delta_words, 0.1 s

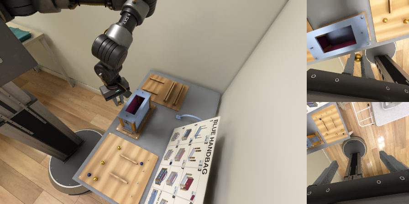R -399 219 4, 0 100 0, -53 0 -85, 110. L -150 546 380, 0 100 -1, -82 0 -57, 17. Camera 735, 2 82 57, 100 -2 0

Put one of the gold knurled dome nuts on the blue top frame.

R right 0 tipaway 0 L right 33 down 2 away 54 ccw 18 close 17
